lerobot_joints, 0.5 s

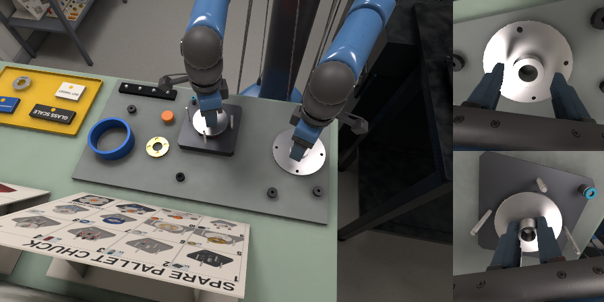R joints -13 9 92 0 -101 -107, 481 -124 70, 0 0 -100, -87 -50 0, 25. L joints -14 10 88 0 -98 -91, 486 117 56, 0 0 -100, 97 -26 0, 65. Torso joints 811. Base. Camera 853 40 659, -44 -14 -89, -29 96 -1
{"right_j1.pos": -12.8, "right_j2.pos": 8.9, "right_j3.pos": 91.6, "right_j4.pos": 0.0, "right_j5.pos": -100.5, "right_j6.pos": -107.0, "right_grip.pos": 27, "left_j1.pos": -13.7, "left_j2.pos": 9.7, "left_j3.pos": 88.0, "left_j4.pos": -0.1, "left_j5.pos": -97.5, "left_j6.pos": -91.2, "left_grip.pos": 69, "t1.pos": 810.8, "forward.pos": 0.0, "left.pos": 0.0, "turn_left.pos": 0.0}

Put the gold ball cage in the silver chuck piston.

{"right_j1.pos": -12.8, "right_j2.pos": 8.8, "right_j3.pos": 91.6, "right_j4.pos": 0.0, "right_j5.pos": -100.5, "right_j6.pos": -107.0, "right_grip.pos": 43, "left_j1.pos": -13.7, "left_j2.pos": 9.7, "left_j3.pos": 88.0, "left_j4.pos": -0.1, "left_j5.pos": -97.5, "left_j6.pos": -91.2, "left_grip.pos": 69, "t1.pos": 810.7, "forward.pos": 0.1, "left.pos": 0.0, "turn_left.pos": 0.0}
